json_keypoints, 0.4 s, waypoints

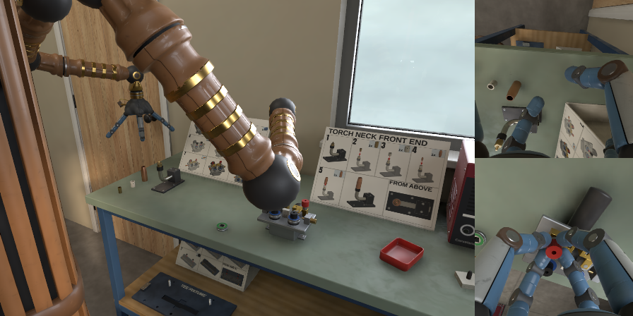R 603 -110 110, -1 0 -100, 6 -100 0, 18, tips 0 -19 179, 19 0 179, 1 19 180, -18 0 179. L 451 655 168, 0 0 -100, 32 95 0, 50, tips 0 35 179, 146 0 157, 0 -35 179, -146 0 158. Base. Camera -91 -793 606, 57 74 -35, 79 -61 -1
{"right": {"points": [604.4, -110.0, 229.8, 602.1, -90.7, 109.9, 604.4, -128.3, 109.7], "thumb": [0.0, -18.7, 178.7], "index": [18.9, -0.3, 179.2], "middle": [0.6, 18.5, 179.8], "ring": [-18.4, 0.4, 179.0]}, "left": {"points": [451.1, 655.4, 288.3, 462.2, 688.3, 168.1, 440.0, 621.5, 168.4], "thumb": [0.0, 34.9, 179.2], "index": [146.2, 0.0, 157.5], "middle": [0.0, -35.1, 178.6], "ring": [-145.6, 0.0, 157.7]}, "base": [0.0, 0.0, 0.000]}

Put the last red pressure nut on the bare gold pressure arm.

{"right": {"points": [605.0, -108.3, 240.5, 596.5, -87.1, 120.5, 612.4, -130.0, 120.5], "thumb": [0.0, -23.6, 178.5], "index": [23.9, -0.2, 179.1], "middle": [0.7, 23.5, 179.2], "ring": [-23.2, 0.6, 178.2]}, "left": {"points": [451.1, 655.3, 288.0, 462.1, 688.1, 167.8, 440.0, 621.5, 168.1], "thumb": [0.0, 34.9, 178.6], "index": [145.4, 0.0, 157.4], "middle": [0.4, -35.6, 179.3], "ring": [-145.5, 0.0, 157.8]}, "base": [0.1, -0.1, 0.000]}
